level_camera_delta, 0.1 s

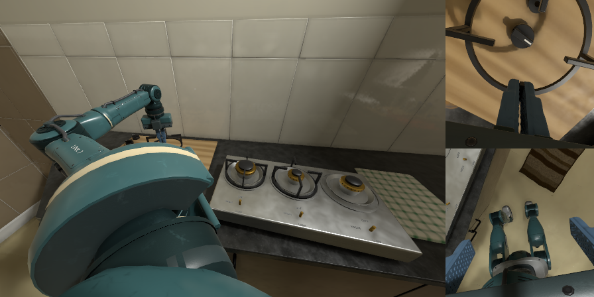R 377 15 4, 0 100 0, 50 0 -87, 110. L -271 351 574, -1 100 0, 98 1 22, 4. Base. Head 60 34. Camera 495, 0 56 83, 100 0 0

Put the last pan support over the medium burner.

R500501499 L543494511500503499496 B500500500
